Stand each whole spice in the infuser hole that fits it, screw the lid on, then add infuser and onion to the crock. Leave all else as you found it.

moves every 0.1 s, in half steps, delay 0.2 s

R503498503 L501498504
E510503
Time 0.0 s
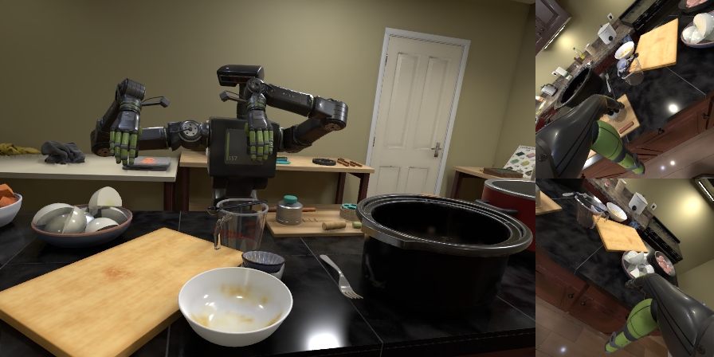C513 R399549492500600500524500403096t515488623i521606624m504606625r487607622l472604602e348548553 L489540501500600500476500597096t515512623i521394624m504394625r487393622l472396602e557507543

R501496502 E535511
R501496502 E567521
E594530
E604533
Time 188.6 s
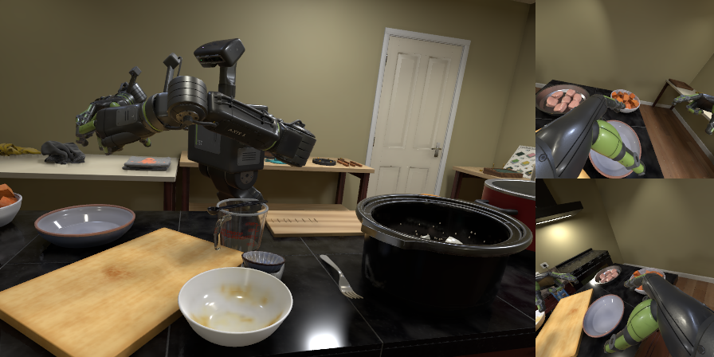C513 R390526472546557432420493441096t515488623i524606624m506606625r490540566l479539559e340520576 L422526418462557573590506543096t515512623i524396625m506394625r491460566l479461560e516524442

hold
hold
hold
hold
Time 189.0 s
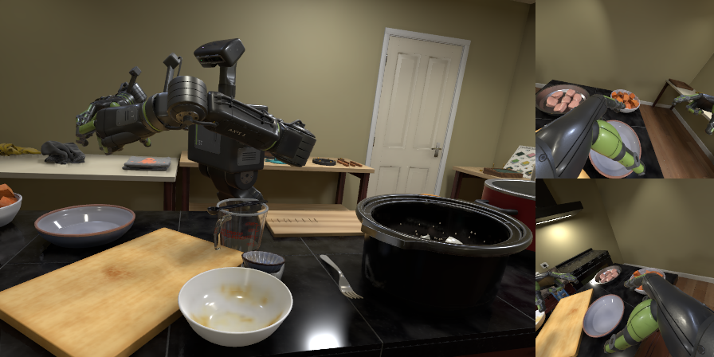C513 R390526472546557432420493441096t515488623i524606624m506606625r490540566l479539559e340520576 L422526418462557573590506543096t515512623i524396625m506394625r491460566l479461560e516524442

hold
hold
hold
hold
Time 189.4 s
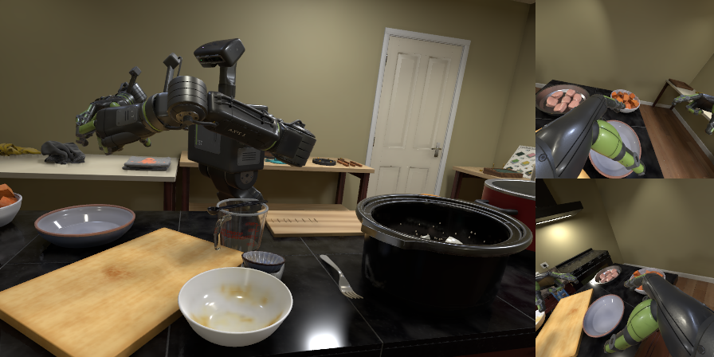C513 R390526472546557432420493441096t515488623i524606624m506606625r490540566l479539559e340520576 L422526418462557573590506543096t515512623i524396625m506394625r491460566l479461560e516524442

hold
hold
hold
hold
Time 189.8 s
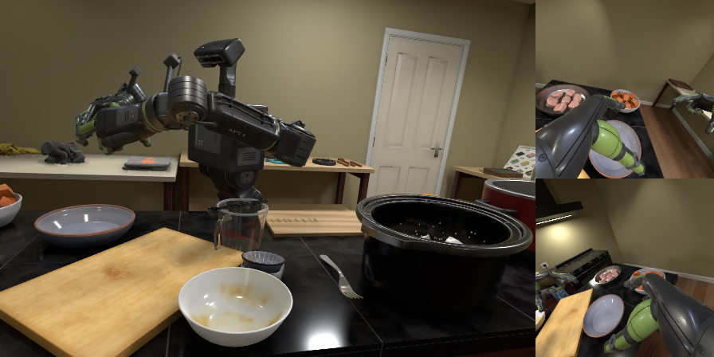C513 R390526472546557432420493441096t515488623i524606624m506606625r490540566l479539559e340520576 L422526418462557573590506543096t515512623i524396625m506394625r491460566l479461560e516524442

hold
hold
hold
hold
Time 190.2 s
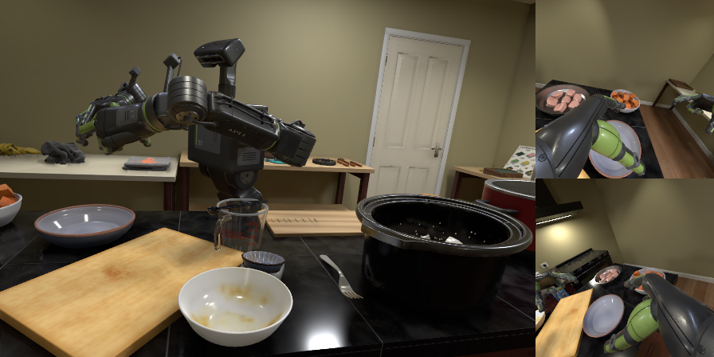C513 R390526472546557432420493441096t515488623i524606624m506606625r490540566l479539559e340520576 L422526418462557573590506543096t515512623i524396625m506394625r491460566l479461560e516524442

hold
hold
hold
hold
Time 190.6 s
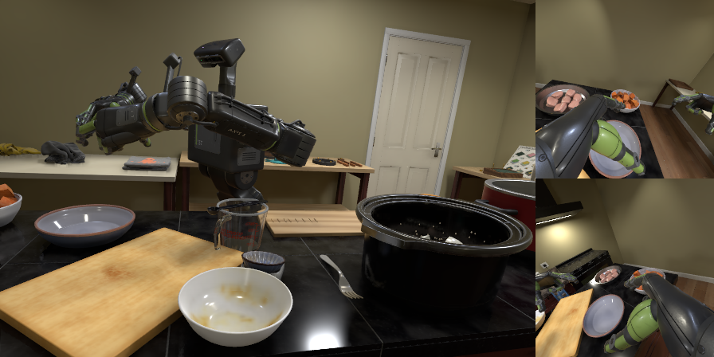C513 R390526472546557432420493441096t515488623i524606624m506606625r490540566l479539559e340520576 L422526418462557573590506543096t515512623i524396625m506394625r491460566l479461560e516524442

hold
hold
hold
hold
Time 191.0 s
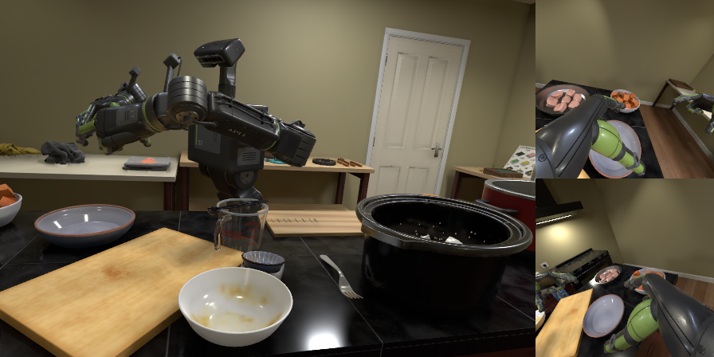C513 R390526472546557432420493441096t515488623i524606624m506606625r490540566l479539559e340520576 L422526418462557573590506543096t515512623i524396625m506394625r491460566l479461560e516524442

E502500
E515498
E540494
E573488
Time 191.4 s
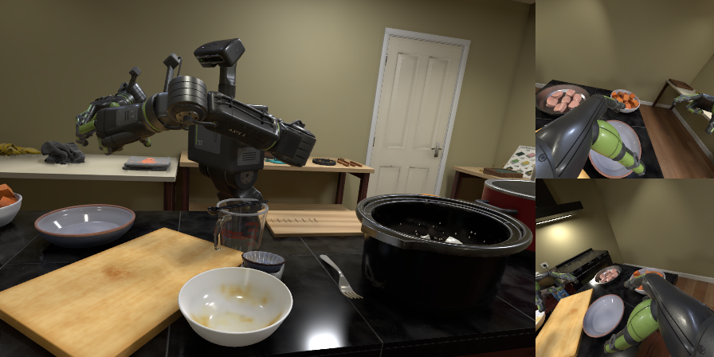C513 R390526472546557432420493441096t515488623i524606624m506606625r490540566l479539559e340520576 L422526418462557573590506543096t515512623i524396625m506394625r491460566l479461560e516524442

E605483
E628479
E640478
E639478
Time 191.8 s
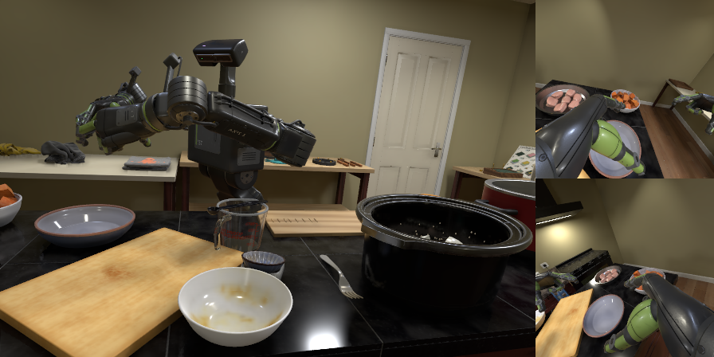C513 R390526472546557432420493441096t515488623i524606624m506606625r490540566l479539559e340520576 L422526418462557573590506543096t515512623i524396625m506394625r491460566l479461560e516524442

E624480
E598484
E563490
hold
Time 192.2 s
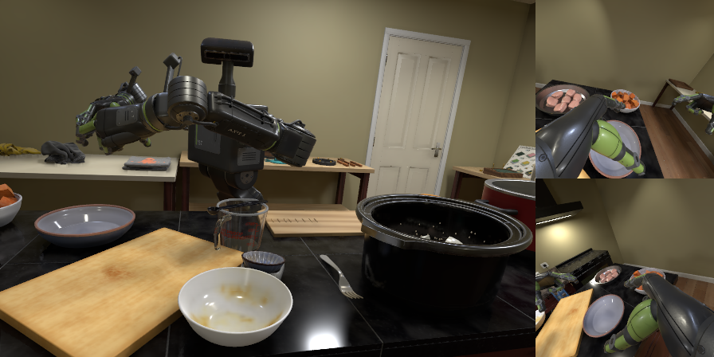C513 R391526472546557432420493441096t515488623i524606624m506606625r490540566l479539559e340520576 L422526418462557573590506543096t515512623i524396625m506394625r491460566l479461560e516524442

hold
hold
hold
hold
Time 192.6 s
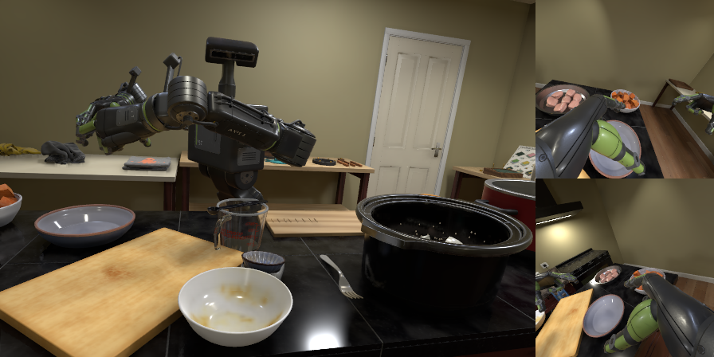C513 R390526472546557432420493441096t515488623i524606624m506606625r490540566l479539559e340520576 L422526418462557573590506543096t515512623i524396625m506394625r491460566l479461560e516524442

hold
hold
hold
hold
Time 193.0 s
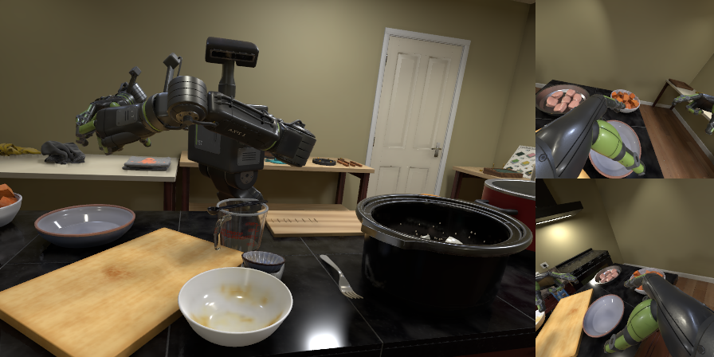C513 R390526472546557432420493441096t515488623i524606624m506606625r490540566l479539559e340520576 L422526418462557573590506543096t515512623i524396625m506394625r491460566l479461560e516524442

hold
hold
hold
hold
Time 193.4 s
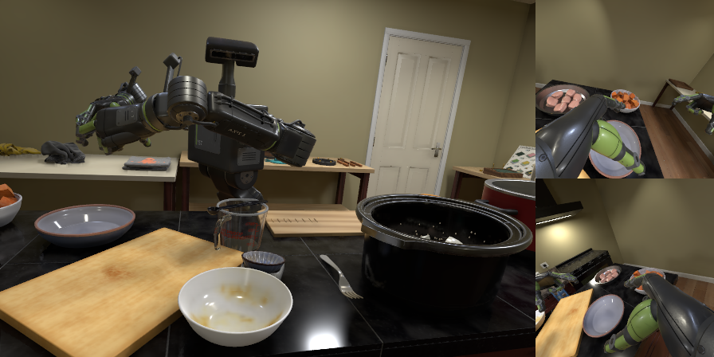C513 R390526472546557432420493441096t515488623i524606624m506606625r490540566l479539559e340520576 L422526418462557573590506543096t515512623i524396625m506394625r491460566l479461560e516524442

hold
hold
hold
hold
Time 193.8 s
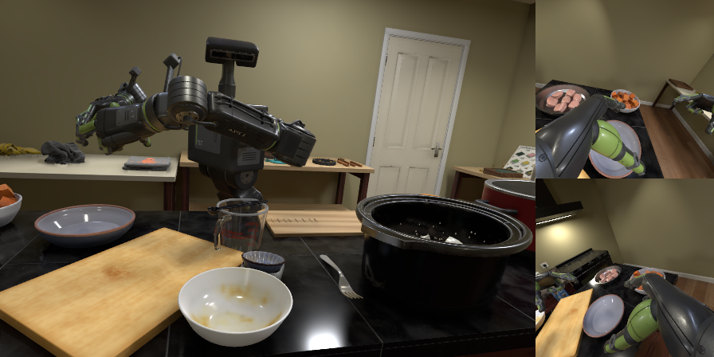C513 R390526472546557432420493441096t515488623i524606624m506606625r490540566l479539559e340520576 L422526418462557573590506543096t515512623i524396625m506394625r491460566l479461560e516524442

hold
hold
hold
hold
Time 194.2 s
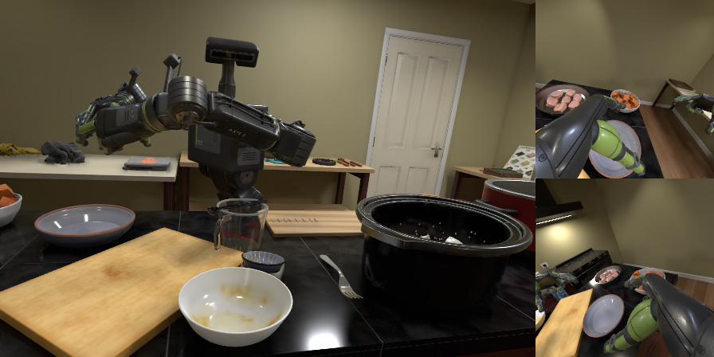C513 R390526472546557432420493441096t515488623i524606624m506606625r490540566l479539559e340520576 L422526418462557573590506543096t515512623i524396625m506394625r491460566l479461560e516524442

hold
hold
hold
hold
